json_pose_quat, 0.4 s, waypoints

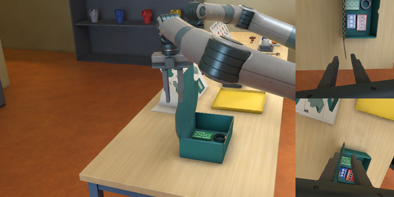R 605 -124 1042, -5 0 -100, -99 -9 5, 35. L 611 203 1046, -5 0 -100, -99 -13 5, 35. Base. Camera 282 1271 1511, 35 -86 -38, -93 -35 -5
{"right": {"position": [0.605, -0.124, 1.042], "rotation": [0.017, 0.738, -0.675, -0.016], "gripper": 0.035}, "left": {"position": [0.611, 0.203, 1.046], "rotation": [0.016, 0.753, -0.657, -0.021], "gripper": 0.035}, "base": [0.000, 0.000, 0.000]}

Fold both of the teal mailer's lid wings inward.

{"right": {"position": [0.614, -0.130, 1.041], "rotation": [0.018, 0.705, -0.709, -0.017]}}
